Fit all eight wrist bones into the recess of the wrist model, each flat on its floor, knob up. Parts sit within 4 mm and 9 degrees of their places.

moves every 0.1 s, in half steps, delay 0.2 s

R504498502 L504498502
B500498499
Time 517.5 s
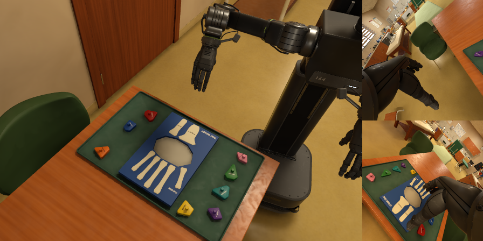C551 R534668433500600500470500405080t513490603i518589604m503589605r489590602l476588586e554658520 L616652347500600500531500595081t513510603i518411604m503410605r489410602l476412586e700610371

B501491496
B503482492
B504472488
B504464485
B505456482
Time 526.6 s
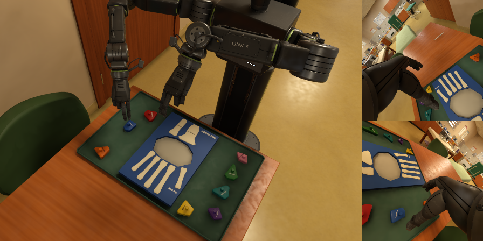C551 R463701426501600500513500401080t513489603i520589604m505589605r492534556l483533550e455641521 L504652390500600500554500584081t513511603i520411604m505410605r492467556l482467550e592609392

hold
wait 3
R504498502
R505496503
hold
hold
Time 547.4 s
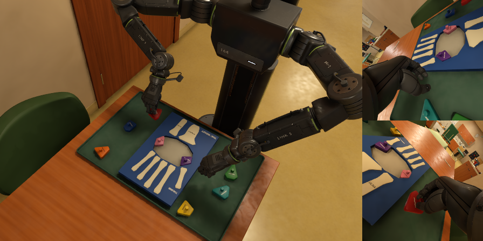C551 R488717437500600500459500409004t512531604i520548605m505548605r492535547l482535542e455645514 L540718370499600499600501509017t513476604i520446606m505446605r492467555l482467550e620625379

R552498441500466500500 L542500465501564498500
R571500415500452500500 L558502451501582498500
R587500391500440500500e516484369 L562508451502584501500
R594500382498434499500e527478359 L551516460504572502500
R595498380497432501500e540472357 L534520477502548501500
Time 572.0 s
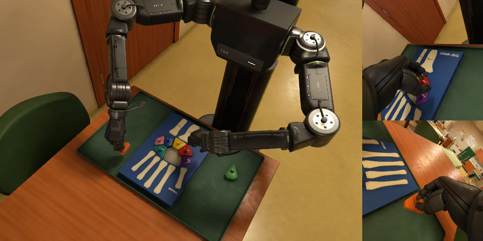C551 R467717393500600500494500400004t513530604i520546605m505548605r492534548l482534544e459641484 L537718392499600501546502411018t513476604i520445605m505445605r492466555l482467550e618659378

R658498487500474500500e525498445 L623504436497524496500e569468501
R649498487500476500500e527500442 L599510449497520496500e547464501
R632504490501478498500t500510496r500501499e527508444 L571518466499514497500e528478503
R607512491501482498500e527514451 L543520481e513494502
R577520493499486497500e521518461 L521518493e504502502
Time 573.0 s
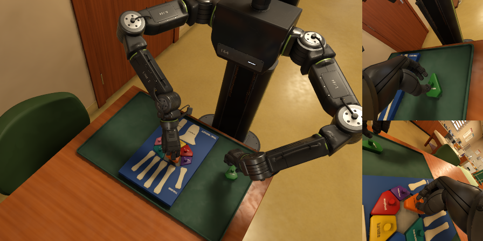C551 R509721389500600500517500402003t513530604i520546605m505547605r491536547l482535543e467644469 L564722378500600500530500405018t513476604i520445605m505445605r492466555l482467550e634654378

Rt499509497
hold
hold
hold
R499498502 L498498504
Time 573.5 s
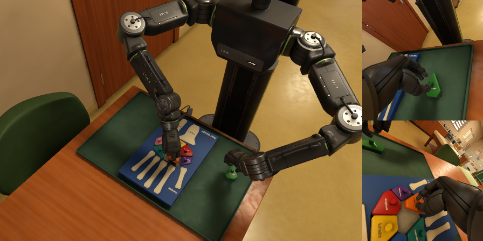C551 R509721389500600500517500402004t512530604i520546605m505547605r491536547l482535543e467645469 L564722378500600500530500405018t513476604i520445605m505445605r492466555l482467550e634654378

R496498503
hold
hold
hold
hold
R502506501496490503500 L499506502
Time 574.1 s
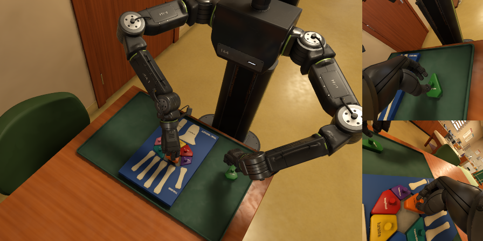C551 R508721389500600500517500402004t512530604i520546605m505547605r491536547l482535543e466645469 L564722378500600500530500405018t513476604i520445605m505445605r492466555l482467550e634654378

R502512501494482504500 L499516502
R502516501494484504500 L499526502
R501514503 L501532503
R502508505 L500530504
R504504506 L500524504
R504506506
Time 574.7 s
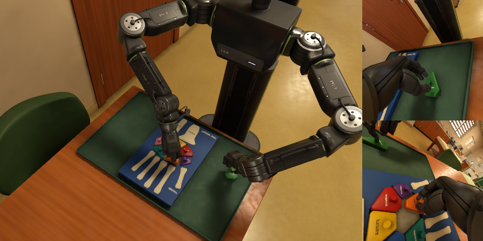C551 R508724389498600497525498403004t512530604i520546605m505547605r491536547l482535543e466647469 L564726378501600500530500405018t513476604i520445605m505445605r492466555l482467550e632656378

R503510504
R503512499
R506510496
R508508493
R508506493
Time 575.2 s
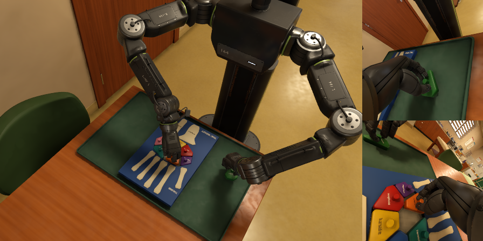C551 R509725389498600497525498403004t512530604i520546605m505547605r491536547l482535543e467648469 L563728379500600500530500405018t513476604i520445605m505445605r492466555l482467550e632657378

R504506496
R503506499i499496499m500494497
hold
hold
hold
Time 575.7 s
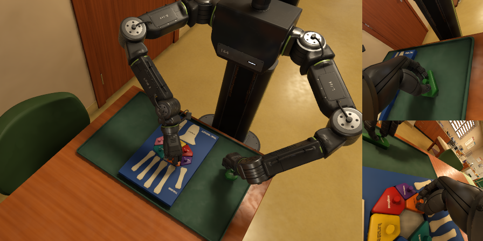C551 R510727388498600497525498403004t512530604i520545605m505547605r491536547l482535543e468649467 L563728379500600500530500405018t513476604i520445605m505445605r492466555l482467550e632657378

Rt500505499i500498500m500497499 Lt499496500i500506500m500504500
Rt500501500i500501500m500500501
Rt500499500m500501500 Lt500496500i500506500m500504500
Rt500499500i500502500m500502500 Lt500496500i500506500m500505500
Rt500498500i500503500m500503500 Lt500496500i500506500
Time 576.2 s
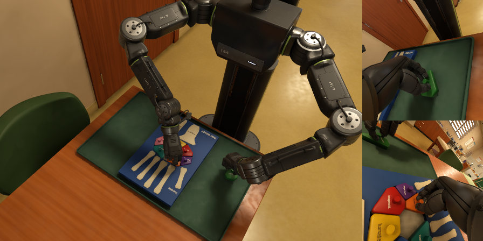C551 R510727388498600497525497403005t512528604i520545605m504547605r491536547l482535543e468649467 L563728379500600500530500405011t512473604i520450606m505449605r492466555l482467550e632657378

Rt500497500i500503500m500504500 Lt500495500i499506499m500505500
Rt500496500i500504500m500504500 Lt500497499i499502499m500501499
Rt500496500 Lt501492497i498503498m500503498r500500499l500500499
Rt499496500 Lt501488495i498505497m499504497r500500497l500500498
Rt499496500 Ll501500498
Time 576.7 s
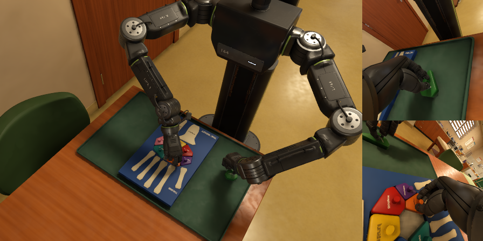C551 R510727388498600497525498403012t513526604i520550605m505552605r491536547l482535543e468649467 L563728379500600500530500405006t512471605i520454606m505452605r492466555l482467550e632657378

R500482504 L501488503i499506498m500505498l501500498
R500448504t500497500 L500472504t501494498i499504499m500504499r500500498l501500498
R496410504t500500501i500503500m500501500r500500501l500500501e492434512 L496450504500496500500r500500498l500500498e504492497
R488382510t501502501r500499503l500499503e489414522 L488434505500486500500m500504498r500500498l500500498e509470495
R470390521i500503500r500498506 L474436507499468502500r499500498l500500498e508468497
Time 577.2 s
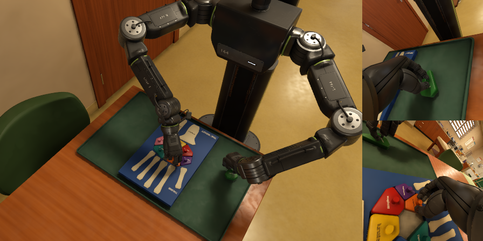C551 R510723388498600497525497403017t512522604i520551605m505553605r491536547l482535543e467645468 L563726379500600500530500405005t512470604i520454606m505451605r492466552l483467547e633656378

R447424534m501501500r500500504l501498504 L456456512500444500500e512472499
R421462548503498499500r500500502l500500503 L437478520500418500500r500500498l500499498e511484501
R396488558r500500502 L421492525500394500500e509484500
R385494561503500499500l500500501 L417496528499384502500t501491497i499505498m500504498r500499498e501472498
R390498559l500500501 L421498530499388502500t501490497m500505498l500499499
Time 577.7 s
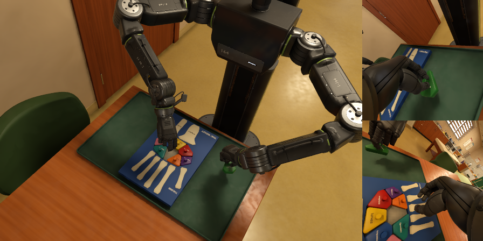C551 R501706393498600497526498403017t513524605i520554605m505554605r491535552l482533548e462634480 L556717381501600500561499420005t513470604i520454606m505452605r492466549l482467544e635651378

R401498556503500499500r500500502 L428496529500396504500t501489497i499506498
R410500551503500499500l501500501 L430498528500404504500i499505498r500499499e454470493
R411500550e489510541 L432498529500406504500l500499499e456514494
R412498548503500499500e488516556 L429496527500404504500m499506497r500499499e451550496
R410498547l500500501e491520554 L421496525498392504500e427568499
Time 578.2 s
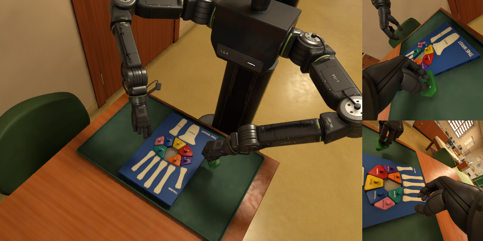C551 R479706404499600498526499403017t513524605i520554605m506554605r492534555l482533549e456636496 L540717386502600500599498484004t513470604i520454605m506451605r492465547l482466543e630644377

R413500546 L412496525497378505500e391566504
R427502540502500501500l500499501 L404496528496368504500e348542514
R446500532 L403496530496364504500e314498529
R471500519 L404496531496368503500e294456550
R488498510e500502504 L411496532495374502500e287418578
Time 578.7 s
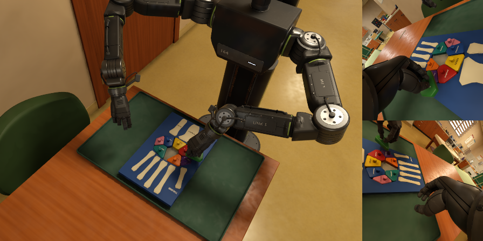C551 R461706413500600500526500403017t513524605i520554605m506554605r492534555l482533550e455639506 L523717391502600502580497560004t513469604i520455605m505452605r492464547l482465542e607654378

Re501500498 L424500527493392501500e311414594
L441508520493412501500e350434595
L462514513495440502500e402472572
L480518508497466501500e444494546
R504498500 L493516505t500490496e473508522
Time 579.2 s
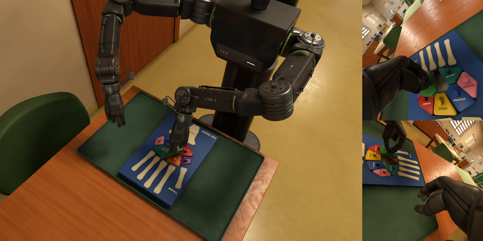C551 R458707415500600500526500403017t513524605i520554605m506554605r492534555l482532550e455640507 L507719396500600501514499599004t513469604i520455605m505452605r492464547l482465542e572641394

hold
hold
hold
hold
hold
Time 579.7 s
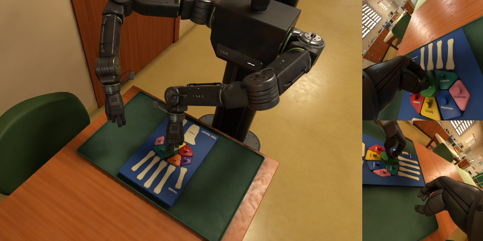C551 R458706415500600500526500403017t513524605i520554605m506554605r492534555l482532550e455640507 L505721397500600500504500600004t512469604i520455605m505452605r492464547l482465542e569641396

hold
L503498499
R504498500 L504498497
R505498498 L505498498
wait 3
R504498502 L500500500505502494500
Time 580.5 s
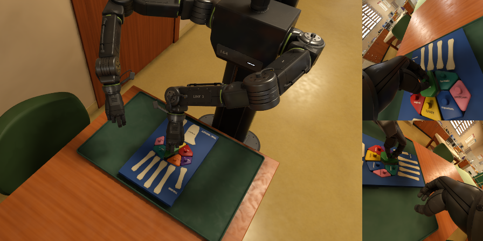C551 R459706415500600500526500403017t513524605i520554605m506554605r492534555l482532550e455640507 L505721397500600500504500600004t512469604i520455605m505452605r492464547l482465542e569641396

L498502499512506486500
L496506496519506480500
L496508494522504482500
L497508492518502487500
L497506492
Re499504497 L497506492e497520501
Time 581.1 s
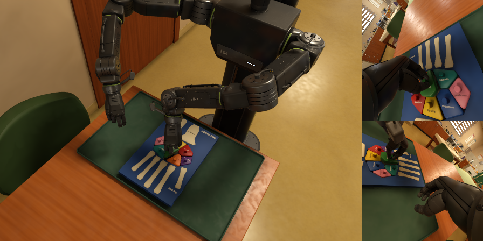C551 R459706415500600500526500403017t513524605i520554605m506554605r492534555l482532550e455640507 L504722396510599510506489599004t512469604i520455605m505452605r492464547l482465542e568644397

L497506492e500520500
Re500500496 L500508496494500504500
L504510502487500509500
L507510508481500515500
L510510512479500516500t500490497i499503499
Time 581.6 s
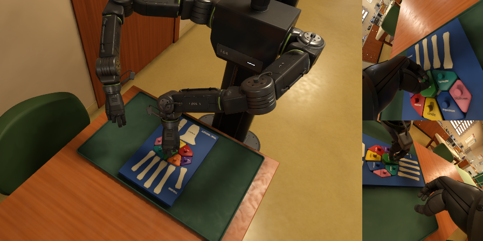C551 R459707415500600500526500403017t513524605i520554605m506554605r492534555l482532550e455640507 L504724395512599512506488599004t512470604i520455605m505452605r492464547l482465542e568646397

L510510512479500514500
L508510511483500512500
L507506508489500508500
L504502506
L503500504497500501500
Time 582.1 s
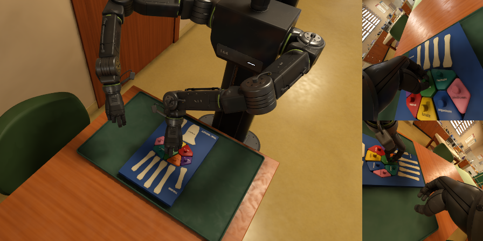C551 R459706415500600500526500403017t513524605i520554605m506554605r492534555l482532550e455640507 L504726396502600498507502600004t512470604i520455605m505452605r492464547l482465542e568647397

hold
hold
Lt500493498i500503499m500505498
Lt500498499i500501499m500502499
Lt500501500i500499500m500499500
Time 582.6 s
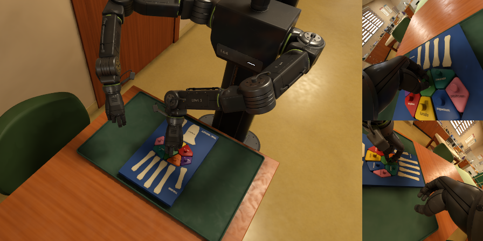C551 R459706415500600500526500403017t513524605i520554605m506554605r492534555l482532550e455640507 L504727397501600496507504600006t512470604i520453605m505450605r492464547l482465542e568647397

Lt500501500i499498500m500499500
Lt500502500i500498500m500498500
Lt500503500i500497500m500498500
Lt500504500i500496500m500496500
Lt500503500i500496500m500496500
Li500495500m500498500r500500501l500500501
Lr500501503l501502502
L503494499t501501500r500502506l500501504e496490503
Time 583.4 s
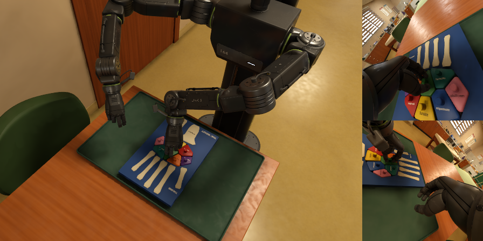C551 R459706415500600500526500403017t513524605i520554605m506554605r492534555l482532550e455640507 L504727397501600496507504600014t512474604i520449605m505445605r492464547l482465542e568647397

L503466499r500500504l500502505e499466502
L505432498r500500502l500501504e502436501
L513396495500504500500r500500502l501501503e520412492
L528384489500510500500e537398485
L552406477503522499500e562404470
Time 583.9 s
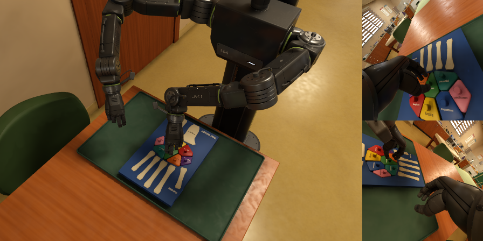C551 R459706415500600500526500403017t513524605i520554605m506554605r492534555l482532550e455639507 L505718396501600496507504600017t513475604i520446605m505446605r492465552l482467548e568638397

L578442460503532499500r500500502l500500501e589422455
L608476444504544497500e621444440
L629492434505554498500e652460432
L644496431505558498500e683478432
L649498433504560500500r500501501e714514438
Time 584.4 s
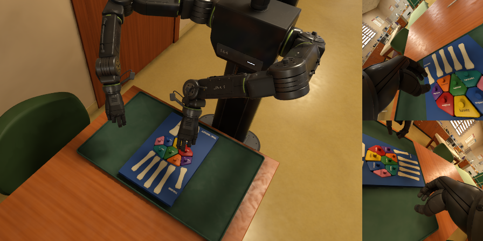C551 R459706415500600500526500403017t513524605i520554605m506554605r492534555l482532550e455639507 L521706388501600497531503595017t513475604i520446605m505446605r492466555l482467550e588622387

L639498439504556500500e717544453
L621500449504548500500e699558476
L589500459502534501500e650550494
L562502473500524500500e599536502
L532500485e552520503
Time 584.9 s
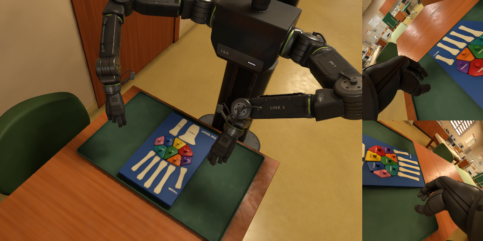C551 R459706415500600500526500403017t513524605i520554605m506554605r492534555l482532550e455640507 L547706376500600500563500577017t513475604i520446605m505446605r492467556l482467550e629628379

L516500495
hold
hold
hold
hold
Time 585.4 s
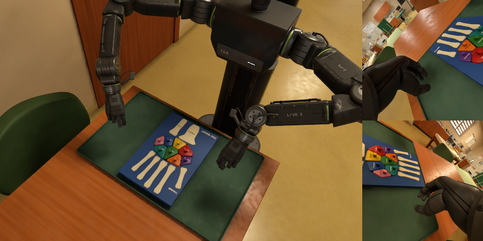C551 R459706415500600500526500403017t513524605i520554605m506554605r492534555l482532550e455640507 L551706374500600500568500573017t513475604i520446605m505446605r492467556l482467550e636631380

hold
hold
hold
hold
hold
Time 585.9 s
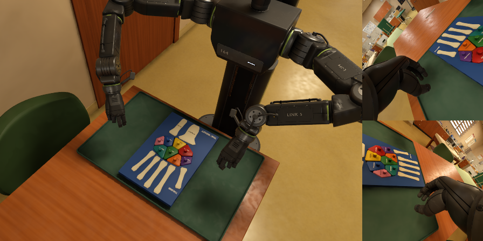C551 R459706415500600500526500403017t513524605i520554605m506554605r492534555l482532550e455639507 L551706374500600500568500574017t513475604i520446605m505446605r492467556l482467550e636631380

hold
hold
hold
hold
hold
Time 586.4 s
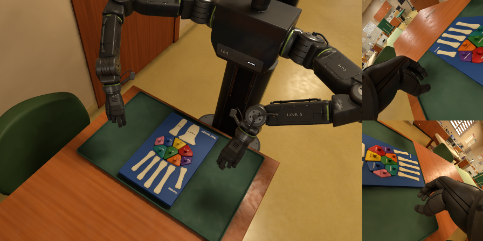C551 R459706415500600500526500403017t513524605i520554605m506554605r492534555l482532550e455639507 L551706374500600500568500574017t513475604i520446605m505446605r492467556l482467550e636631380

done
